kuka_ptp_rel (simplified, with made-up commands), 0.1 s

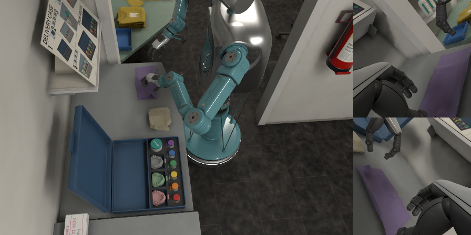R joints 48 54 -79 134 10 -59 61, 390 -113 91, 20 11 -97, 84 49 23, 36, tips 15 21 124, 21 72 125, 4 72 126. L joints 58 51 -86 127 15 -53 61, 422 103 90, 20 -12 -97, -82 52 -23, 36, tips 15 -21 124, 21 -72 125, 4 -73 125. Torso joints 379. Base. Camera 394 1170 1454, -6 -54 -84, -100 6 4

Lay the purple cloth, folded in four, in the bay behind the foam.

R: PTP_REL {A1 2.66, A2 0.46, A3 -0.87, A4 -1.29, A5 5.43, A6 2.46, A7 -4.56}
L: PTP_REL {A1 3.45, A2 -0.26, A3 -1.46, A4 -2.45, A5 6.93, A6 2.77, A7 -5.45}
L: GRIP(36.3)
